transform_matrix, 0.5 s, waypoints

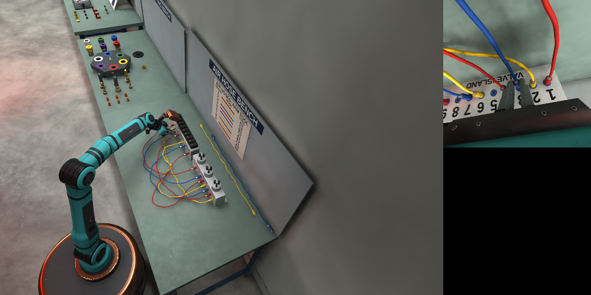R 810 302 59, 65 -14 -74, 21 98 0, 13. Base. Camera 204 -811 1450, 45 45 -77, 78 -62 9
matrix: -0.727 0.206 0.654 0.810 0.151 0.978 -0.141 0.302 -0.669 -0.004 -0.743 0.059; gripper: 0.013
base: 0.000 0.000 0.000

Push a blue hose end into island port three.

matrix: -0.728 0.207 0.654 0.820 0.151 0.978 -0.141 0.299 -0.669 -0.004 -0.743 0.059; gripper: 0.000
